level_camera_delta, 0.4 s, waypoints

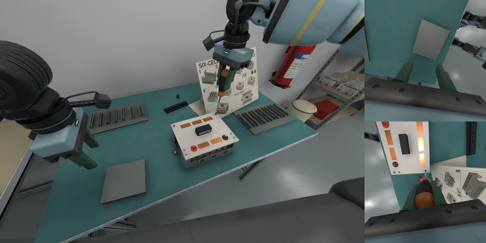R 150 230 402, -1 100 -2, -51 1 86, 29. L -232 285 153, 0 100 -1, 35 -1 -94, 52. Base. Head -9 47. Camera 477, 0 73 68, 100 0 0

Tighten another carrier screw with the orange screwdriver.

R500497502500569499471 L500500501 B500500500
